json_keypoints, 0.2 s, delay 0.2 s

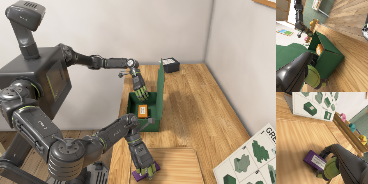R 498 -263 820, 0 0 -100, 53 -85 0, 43, tips 15 15 125, 23 74 126, 6 73 126, -10 41 66, -21 39 59. L 484 234 847, 43 -15 -89, 8 99 -13, 50, tips 15 -15 125, 21 -79 125, 4 -79 126, -13 -80 122, -27 -81 110. Base. Camera 509 -769 1543, -5 84 -55, 100 3 -5
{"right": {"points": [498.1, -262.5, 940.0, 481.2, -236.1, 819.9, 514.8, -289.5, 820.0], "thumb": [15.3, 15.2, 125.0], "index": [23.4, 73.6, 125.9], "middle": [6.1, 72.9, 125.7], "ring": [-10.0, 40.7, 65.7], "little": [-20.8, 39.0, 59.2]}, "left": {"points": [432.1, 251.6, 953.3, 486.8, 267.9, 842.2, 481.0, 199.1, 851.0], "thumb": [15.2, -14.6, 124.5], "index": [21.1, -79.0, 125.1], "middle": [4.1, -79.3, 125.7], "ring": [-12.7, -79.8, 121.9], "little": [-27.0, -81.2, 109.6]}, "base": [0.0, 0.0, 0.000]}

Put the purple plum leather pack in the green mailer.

{"right": {"points": [498.7, -258.6, 970.6, 484.8, -240.0, 850.6, 511.4, -277.9, 850.6], "thumb": [16.1, 27.2, 123.0], "index": [23.6, 67.8, 125.0], "middle": [6.1, 67.6, 123.7], "ring": [-10.0, 40.7, 62.7], "little": [-20.9, 39.0, 57.2]}, "left": {"points": [432.3, 251.6, 953.3, 486.9, 268.0, 842.1, 481.1, 198.9, 851.0], "thumb": [15.5, -14.7, 124.5], "index": [21.1, -79.2, 125.1], "middle": [4.2, -79.4, 125.6], "ring": [-12.7, -80.0, 122.0], "little": [-27.1, -81.3, 109.6]}, "base": [0.1, -0.1, 0.000]}
